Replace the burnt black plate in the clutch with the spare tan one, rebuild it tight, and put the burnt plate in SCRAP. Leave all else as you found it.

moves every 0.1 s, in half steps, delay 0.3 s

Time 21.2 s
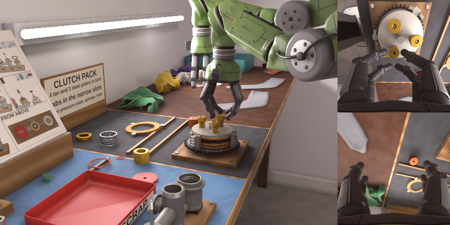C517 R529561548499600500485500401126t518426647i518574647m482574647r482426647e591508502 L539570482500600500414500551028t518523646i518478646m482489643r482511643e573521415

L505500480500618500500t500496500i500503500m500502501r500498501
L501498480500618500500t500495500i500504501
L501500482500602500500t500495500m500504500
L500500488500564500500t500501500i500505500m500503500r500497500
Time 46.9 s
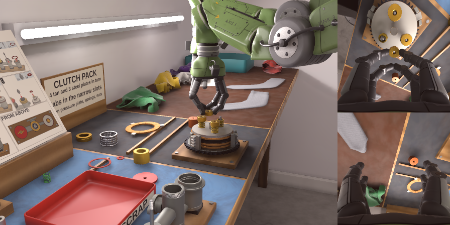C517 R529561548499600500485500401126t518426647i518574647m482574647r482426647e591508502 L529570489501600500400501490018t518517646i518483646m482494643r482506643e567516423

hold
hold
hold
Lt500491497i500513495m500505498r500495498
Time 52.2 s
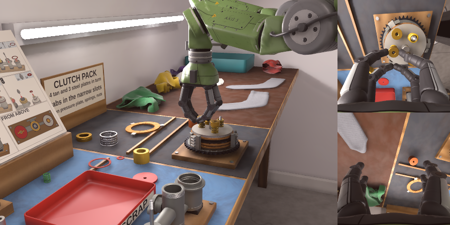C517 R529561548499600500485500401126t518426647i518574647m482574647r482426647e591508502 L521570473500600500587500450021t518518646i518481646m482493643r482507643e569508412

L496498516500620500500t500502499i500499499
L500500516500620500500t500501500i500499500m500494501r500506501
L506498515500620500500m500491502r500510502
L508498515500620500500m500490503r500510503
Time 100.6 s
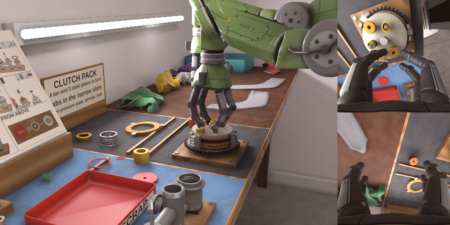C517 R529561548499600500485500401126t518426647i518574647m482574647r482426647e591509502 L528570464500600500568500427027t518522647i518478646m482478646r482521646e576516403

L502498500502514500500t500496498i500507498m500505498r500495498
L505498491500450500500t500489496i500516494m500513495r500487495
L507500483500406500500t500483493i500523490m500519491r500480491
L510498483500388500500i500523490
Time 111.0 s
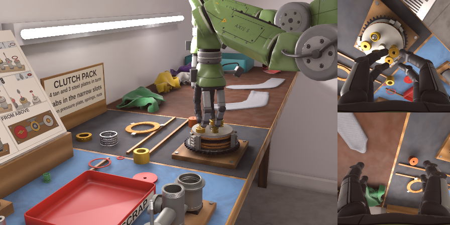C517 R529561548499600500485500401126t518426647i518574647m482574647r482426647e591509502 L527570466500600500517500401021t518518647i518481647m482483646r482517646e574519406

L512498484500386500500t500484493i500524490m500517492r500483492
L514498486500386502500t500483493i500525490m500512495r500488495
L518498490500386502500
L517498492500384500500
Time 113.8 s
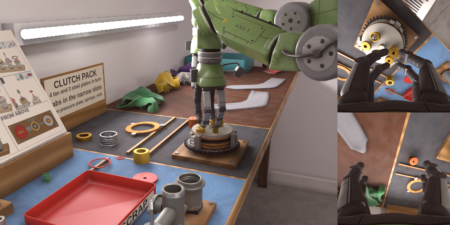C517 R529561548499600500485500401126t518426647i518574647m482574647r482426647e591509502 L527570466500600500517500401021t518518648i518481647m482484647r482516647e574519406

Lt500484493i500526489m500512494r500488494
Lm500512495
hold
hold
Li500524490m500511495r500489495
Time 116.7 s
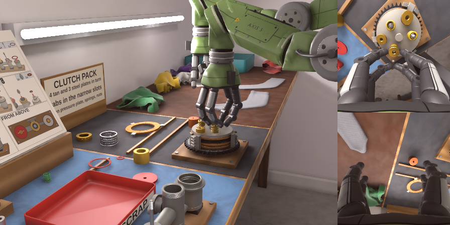C517 R529561547499600500485500401126t518426647i518574647m482574647r482426647e591509502 L533569462500600500593500537027t518521648i518479647m482489644r482510644e578518401

L487498506500614500500t500499500m500497501
L488498510500614500500t500497500i500502500m500502500r500498500
L490498513500614500500t500495500i500505500m500504500r500496500
L494500513500608500500t500495500m500504500
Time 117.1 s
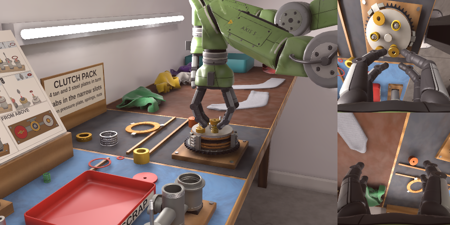C517 R529561548499600500485500401126t518426647i518574647m482574647r482426647e591509502 L529569463500600500590500456029t518523647i518478646m482480646r482520646e576522403

L497500508500576500500t500495500i500505500m500504500r500496500
L502498502t500498499i500503499
L505498493500468502500t500492496i500512495m500510496r500490496
L506498487500416502500t500486494i500520491m500517492r500482492
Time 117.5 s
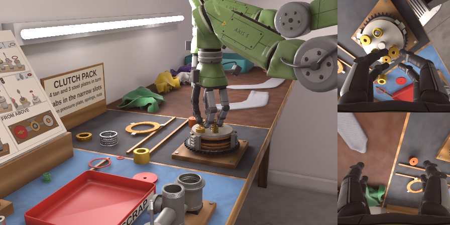C517 R529561548499600500485500401126t518426647i518574647m482574647r482426647e591509502 L527569465501600500530500405022t518518647i518481647m482482646r482518646e573524407

L510496483502390500500t500485493i500523490m500518491r500482491
L512496484502384500500t500484494m500512495r500488495
L514496486500386500500i500523491
L518494490500386500500i500523490
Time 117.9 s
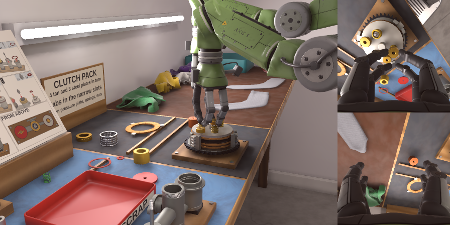C517 R529561548499600500485500401126t518426647i518574647m482574647r482426647e591509502 L527569464500600500552500414018t518517646i518483646m482494642r482506642e575522405

L517496494500386500500
L519496497500386500500
L518496501502384500500
L518496505502384500500
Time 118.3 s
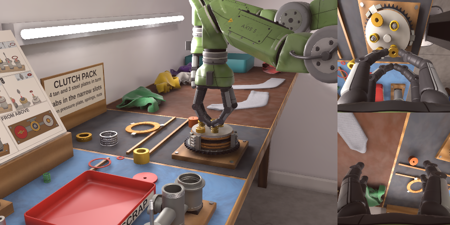C517 R529561548499600500485500401126t518426647i518574647m482574647r482426647e591509502 L530569463500600500595500470017t518516646i518482646m482494642r482506642e577518402

L515498506500386500500
L513498508500392500500
L509498507500424500500
L506498503500462500500
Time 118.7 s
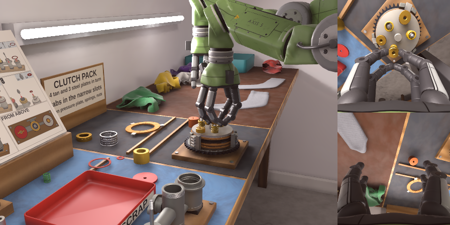C517 R529561548499600500485500401126t518426647i518574647m482574647r482426647e591509502 L533569463500600500587500550017t518516646i518483646m482494642r482506642e578513401

L502496498500486500500
hold
hold
L502500498
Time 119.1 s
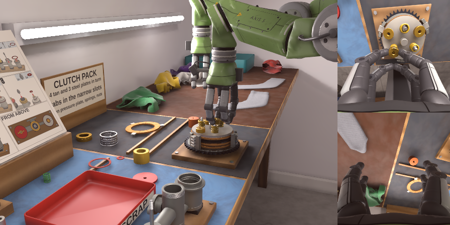C517 R529561548499600500485500401126t518426647i518574647m482574647r482426647e591509502 L535569465500600500547500588017t518516646i518483646m482494642r482506642e578510401

hold
hold
L502500498
L502502498
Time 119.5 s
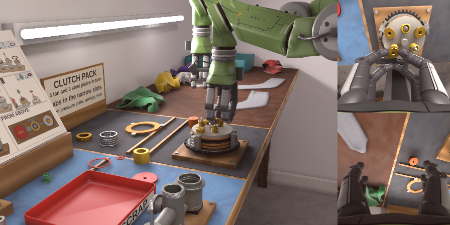C517 R529561548499600500485500401126t518426647i518574647m482574647r482426647e591509502 L535568465500600500546500589017t518516646i518483646m482494642r482506642e578510401

hold
hold
hold
L508486499500502500500i500522491
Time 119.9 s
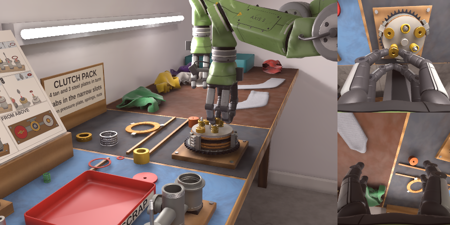C517 R529561548499600500485500401126t518426647i518574647m482574647r482426647e591509502 L535569465500600500546500589017t518516646i518483646m482494642r482506642e579510401

L516476502500508500500t500486494i500520491m500508496r500492496
L535486509500520500500t500487495i500519493m500507497r500493497
L549504511500526500500m500506497r500494497
L537526507500520500500t500488495i500518493
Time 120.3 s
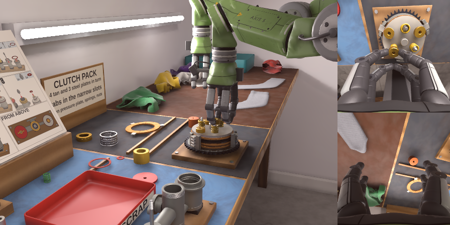C517 R529561548499600500485500401126t518426647i518574647m482574647r482426647e591509502 L536568465500600500546500589017t518516646i518483646m482494642r482506642e579509401

L516540502m500506498r500494498
L502540498i500518493m500505498
L500528498r500495498
L500514500
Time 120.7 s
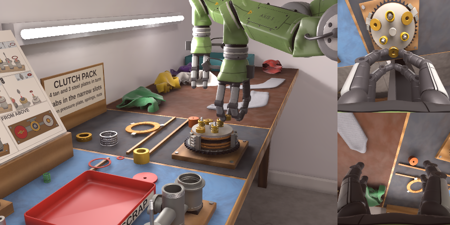C517 R529561548499600500485500401126t518426647i518574647m482574647r482426647e591509502 L543568467500600500559501581018t518516646i518483646m482494642r482506642e580510400

L502506498
hold
hold
Lt500492497i500513495m500504498r500496498
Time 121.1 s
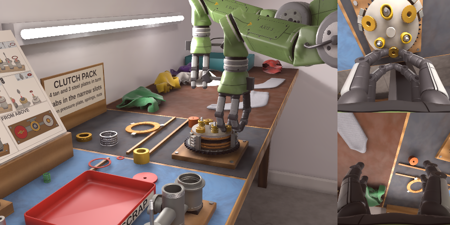C517 R529561548499600500485500401126t518426647i518574647m482574647r482426647e591509502 L543575467500600499559500581018t518516646i518482646m482494643r482506643e580513400

Lt500497499i500505499m500501500r500499500
Lt500501500i500499500m500499500r500501500
Lt500501500m500499500r500501500
Lt500501500i500498500m500498500r500502500
Lt500502500i500498500m500498500r500502500
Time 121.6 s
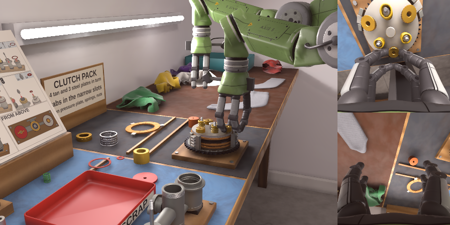C517 R529561548499600500485500401126t518426647i518574647m482574647r482426647e591509502 L543575467500600500559500581019t518517647i518482646m482494643r482506643e580513399

Lt500506500i500494500m500492501r500508501
Lt500509500i500491500m500487502r500513502
Lt500508500i500491500m500487503r500513503
Li500493500m500491502r500509502
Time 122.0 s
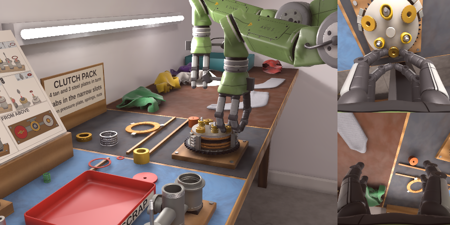C517 R529561548499600500485500401126t518426647i518574647m482574647r482426647e591509502 L543575467500600500559500581023t518519647i518480647m482491643r482508643e580513399

L502496498t500500499m500495501r500505501
L502484498t500497500i500501500m500497501r500503501
L500468498t500500501i500499500
L500448500500506500500t500512503i500490502m500488503r500512503
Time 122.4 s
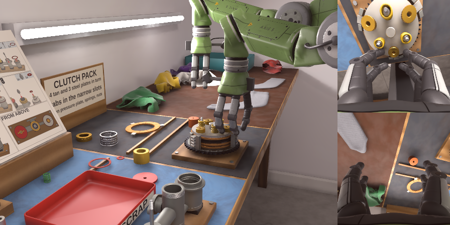C517 R529561548499600500485500401126t518426647i518574647m482574647r482426647e591509502 L543575467500600500559500581040t518528647i518472646m482478646r482522646e580513399

L495440503500516500500t500532504i500470504m500467504r500533504
L487456508500542500500t500539500i500459500m500455500r500545500
L476480513500570500500t500533496i500467497m500463496r500537496
L471494516500582500500
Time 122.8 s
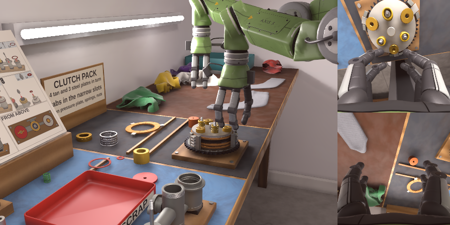C517 R529561548499600500485500401126t518426647i518574647m482574647r482426647e591509502 L543569467500600500560500580046t518530648i518468647m482473647r482527648e580510400

L473500516500580500500t500508498i500494498
L476500515500572500500
L480498511500564500500m500499500r500501500
L482498510502554500500t500499500
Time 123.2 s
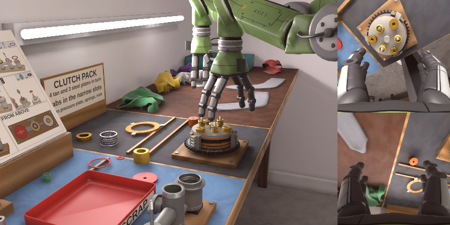C517 R529561548499600500485500401126t518426647i518574647m482574647r482426647e591509502 L539563470500600500588500548126t518572647i518428647m482429647r482571647e577510404

L487498508502544500500t500499500
L489498505500534500500
L492496503500526502500
L496500501500516500500
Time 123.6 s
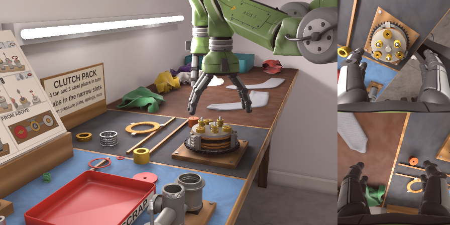C517 R529561548499600500485500401126t518426647i518574647m482574647r482426647e591509502 L534563473500600500600500503126t518574647i518426647m482426646r482574646e574512408

L500500500
hold
hold
Le500528502
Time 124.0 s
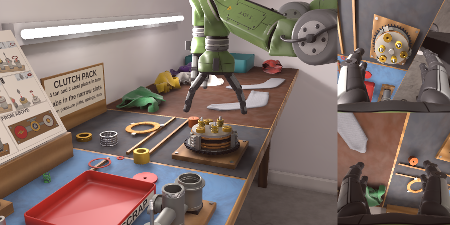C517 R529561548499600500485500401126t518426647i518574647m482574647r482426647e591509502 L532563474500600500598500483126t518574647i518426647m482426646r482574647e573513410

Le500528502
hold
hold
L500516498
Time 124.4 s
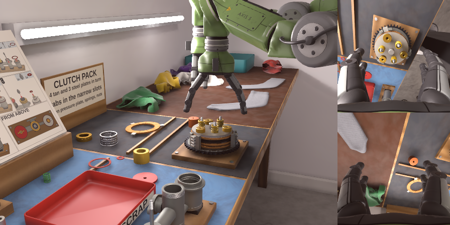C517 R529561548499600500485500401126t518426647i518574647m482574647r482426647e591509502 L532563474500600500598500482126t518574647i518426647m482426646r482574647e573514410

L500532498
L502546498
L500550498
L500548498
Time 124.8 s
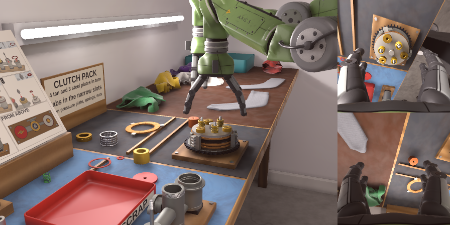C517 R529561548499600500485500401126t518426647i518574647m482574647r482426647e591509502 L532566474501600500598499482126t518574647i518426647m482426646r482574647e573516410

L500540498
L502532498
L502522498
L502510498
